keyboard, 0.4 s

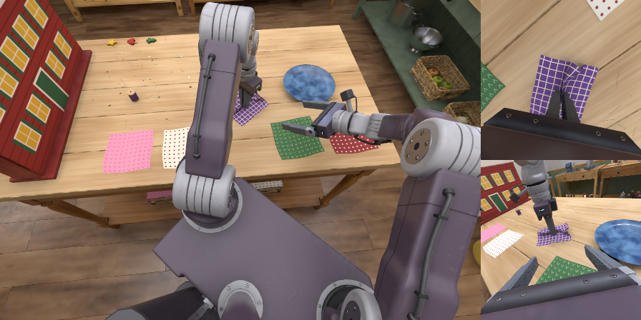R 187 605 465, -64 53 56, 66 0 75, 110. L 17 682 580, 0 100 1, -71 0 70, 8. Camera 698, 0 90 44, 100 0 0

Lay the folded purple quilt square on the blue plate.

L> r2 x5
